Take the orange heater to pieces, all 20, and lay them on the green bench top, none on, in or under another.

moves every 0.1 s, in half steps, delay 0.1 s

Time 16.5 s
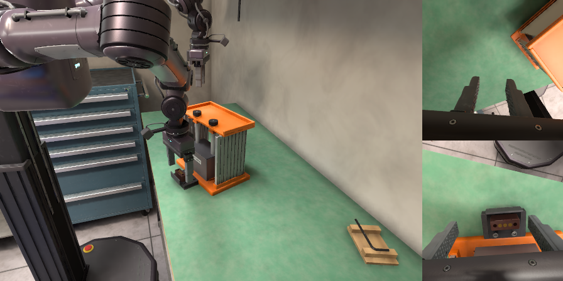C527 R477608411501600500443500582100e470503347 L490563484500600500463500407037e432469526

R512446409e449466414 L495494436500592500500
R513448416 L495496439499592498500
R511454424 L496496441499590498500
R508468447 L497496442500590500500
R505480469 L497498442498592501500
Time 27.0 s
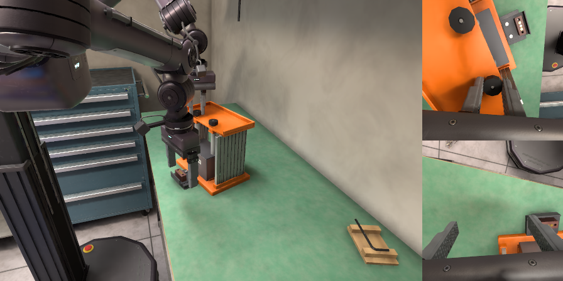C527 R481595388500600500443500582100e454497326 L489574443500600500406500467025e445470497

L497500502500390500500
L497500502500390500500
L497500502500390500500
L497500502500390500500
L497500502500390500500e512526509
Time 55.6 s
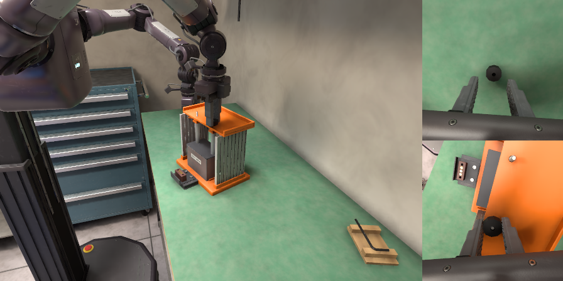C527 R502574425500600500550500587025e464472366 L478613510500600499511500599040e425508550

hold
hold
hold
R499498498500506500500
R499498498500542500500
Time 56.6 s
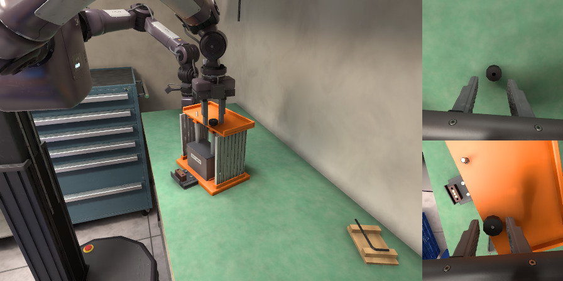C527 R502574425500600500599500511037e467479363 L478613510500600500511500599040e426508550

R497500500500610500500
R496500498500610500500e509520498
R498498497500610500500e504508502
R498498497499608498500e502502503
R497500500499610498500e502500506
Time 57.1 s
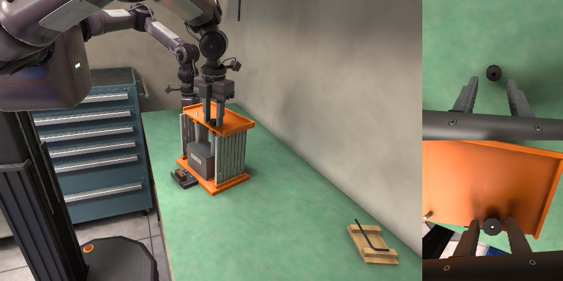C527 R502574425500600500560500420037e469483361 L478612510500600499511500599040e426508550

R497500500500610500500e502500506
R499498498500610500500
R499498498500610500500e501502504
R498500497500610500500e499498506
R498498497500610500500e499496506
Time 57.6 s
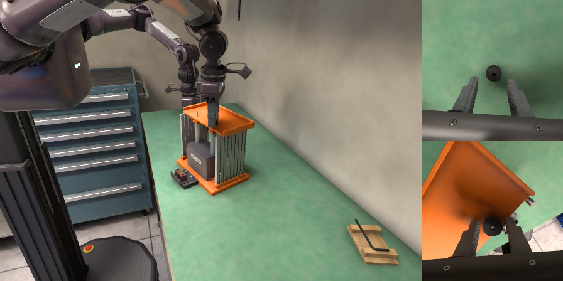C527 R502574425500600500460500408037e469483361 L478613510500600500511500599040e426508550

R499498498500610500500
R497498500500608500500e502502506
R498500497500610500500e501500504
R499498498499610498500e500496507
R498500497500610500500e502502503
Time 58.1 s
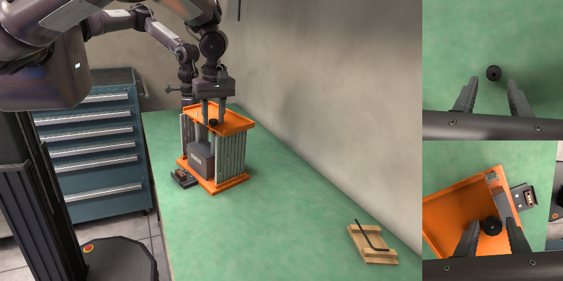C527 R502574425500600500401500489037e469482362 L478612510500600500511500599040e425508550

R496498498500610500500e502504503
R496500498500610500500e502504503
R499498498500604500484e502502506
R499498498500568500500
hold
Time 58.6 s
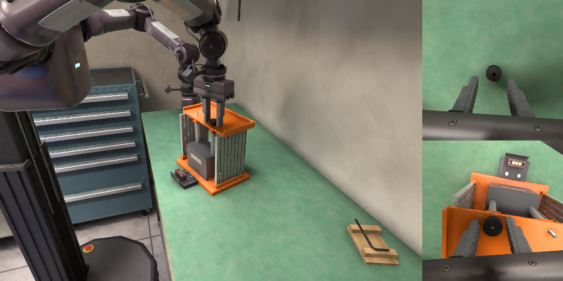C527 R502574425500600500431500572037e469483361 L478613510500600500511500599040e426508550

hold
hold
hold
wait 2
R499498498500454500500e497488510
R499498498500408500500
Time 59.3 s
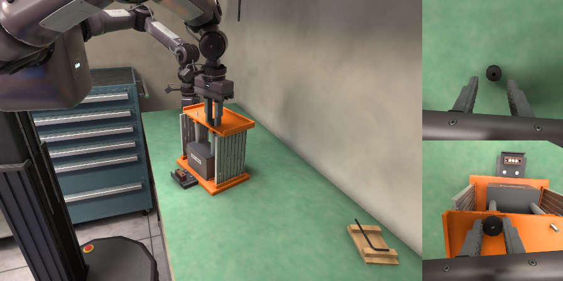C527 R502574425500600500428500570027e469482362 L478613510500600500511500599040e426508550

R497498500500392500500e492478513
R496498498500390500500
R496498498500390500500e491476514
R496498498500390500500
R496498498500390500500
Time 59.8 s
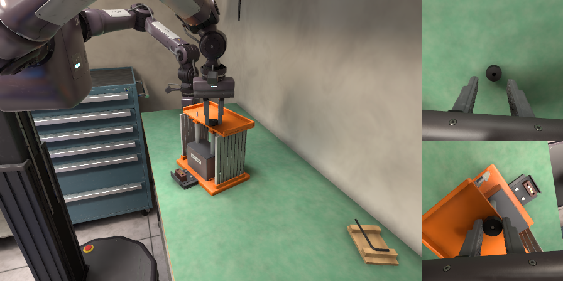C527 R502574425500600500403500474027e466475364 L478613510500600500511500599040e426508550

R496498498500390500500e497492510
R496498498500390500500e502502506
R496498498500390500500
R496498498500390500500e502502506
R496498498500390500500
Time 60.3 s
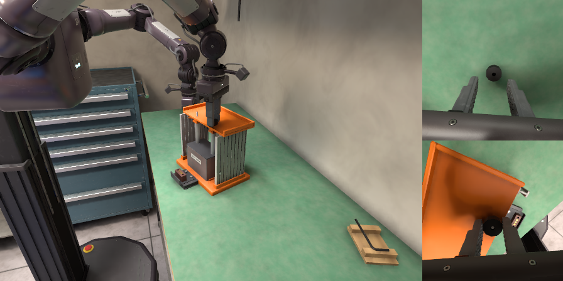C527 R502574425500600500474500403027e465474365 L478613510500600500511500599040e425508550

R496498498500390500500e505506504
R496498498500390500500e505508504
R496498498500390500500e505508504
R496498498498390501500
R498498497498392501500e503502508
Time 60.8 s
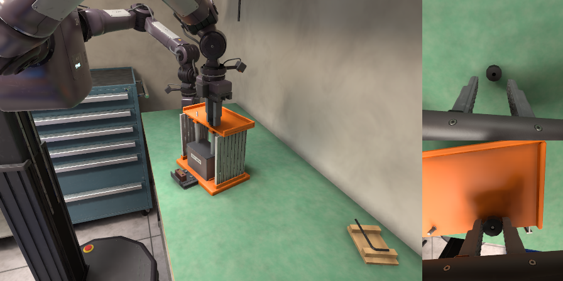C527 R502574425500600500571500429027e465473366 L478613510500600500511500599040e425508550

R498498497500392500500e506508501
R498498497500390500500e502504503
R498498497500390500500e502502506
R498498497500390500500
R498498497500390500500e502504503
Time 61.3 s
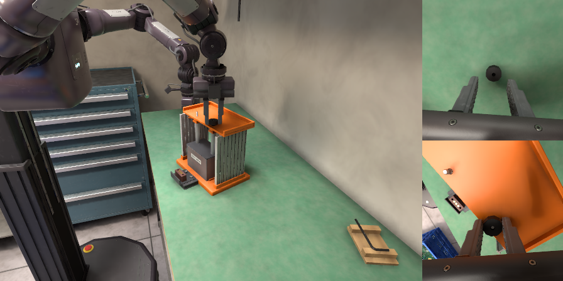C527 R502574425500600500597500525027e465473366 L478613510500600499511500599040e425508550

R498498497500390500500
R498498497500398500510
R498498497500436500500
hold
hold
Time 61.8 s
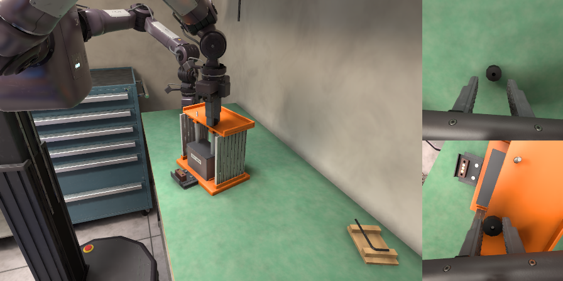C527 R502574425500600500548500587027e464471367 L478613510500600499511500599040e425508550

R498498497500500500500
hold
R499500498500508500500
R499500498500546500500
R497498500500588500500
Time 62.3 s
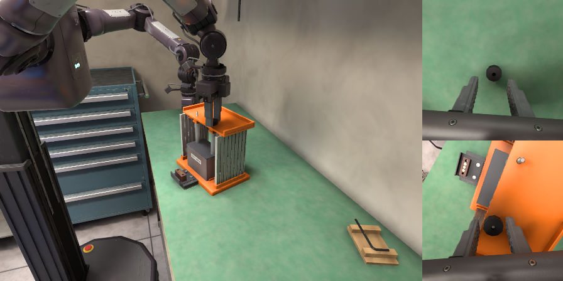C527 R502574425500600500554500584037e464472366 L478613510500600500511500599040e426508550

R498500497500606500500
R498500497500610500500
R498498497500610500500
R497498500500610500500
R497500500500610500500
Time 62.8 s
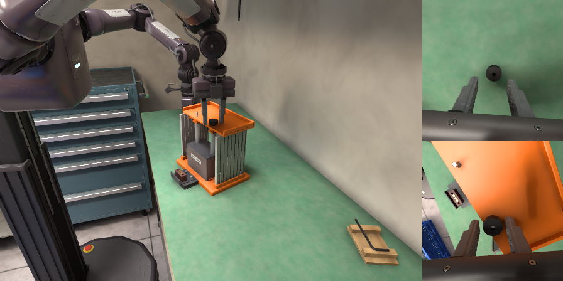C527 R502574425500600500600500499037e468480362 L478613510500600500511500599040e426508550

R499500498500610500500e510522497
R498500497500610500500e507514500
R498498497499610498500e502502503
R499498498499608498500e501502504
R497498500500610500500e499498506
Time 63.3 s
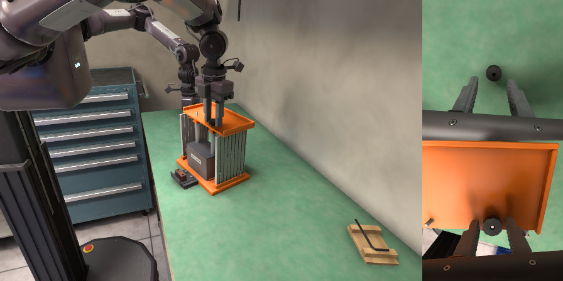C527 R502574425500600500549500413037e469483361 L478613510500600500511500599040e426508550

R497500500500610500500
R499498498500610500500e501500504
R498500497500610500500
R498498497499610498500e501496504
R498500497500610500500
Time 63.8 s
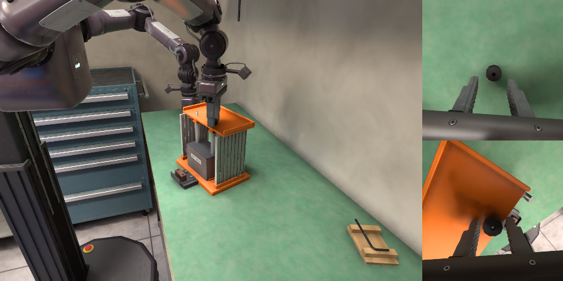C527 R502574425500600500449500414037e469483361 L478613510500600500511500599040e426508550

R497498500500608500500e501500504
R497500500500610500500e499498506
R499498498500610500500e499496506
R498498497500610500500e501500502
R498498497500610500500e504506502
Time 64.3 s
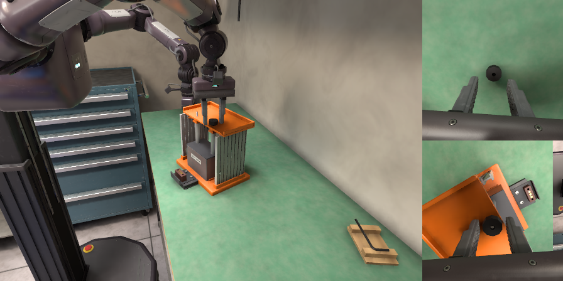C527 R502574425500600500400500501037e469482361 L478612510500600499511500599040e426508550

R498500497500610500500e503504508
R499500498500602500484
R497498500500562500500
R497498500500522500500
hold
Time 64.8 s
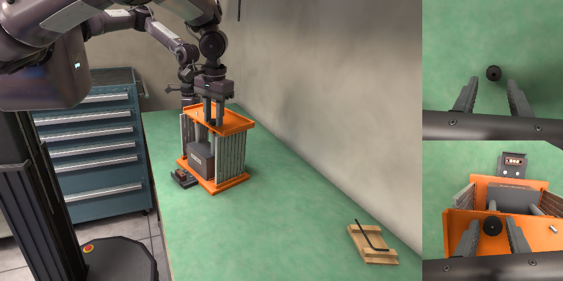C527 R502574425500600500431500573029e469484361 L478613510500600500511500599040e426508550

hold
hold
R498500497500492500500
R498500497500454500500e496488508
R498500497500412500500
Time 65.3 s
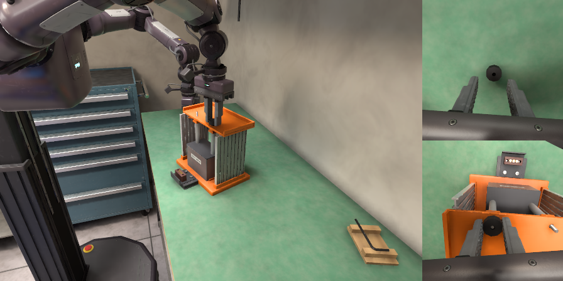C527 R502574425500600500422500562026e469483361 L478613510500600500511500599040e426508550

R496500498500394500500
R496500498500390500500e492476513
R496500498500390500500
R496500498500390500500
R496500498500390500500e490476517
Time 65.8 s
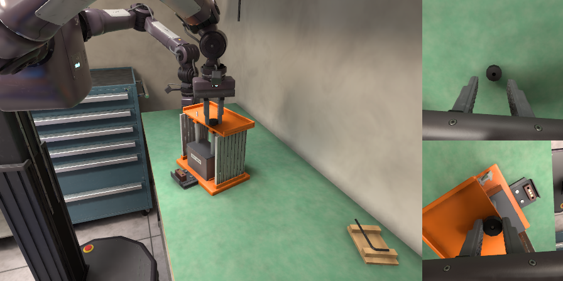C527 R502574425500600500406500465026e467477364 L478613510500600500511500599040e426508550

R498500497500390500500e494484515
R498500497500390500500
R498498497500390500500e502502506
R498500497500390500500
R498500497500390500500e504506502
